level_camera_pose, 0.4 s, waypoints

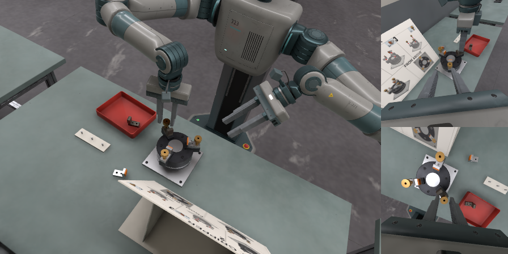R -3 655 553, -1 100 0, -98 -1 22, 33. L 196 581 484, -71 69 -15, -21 0 98, 43. Base. Camera 805, 10 77 63, 99 -12 0
R499664388499600500402499522033 L549645371429569485479500598043 B500500500

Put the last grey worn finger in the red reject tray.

R499664388499600501402499519000
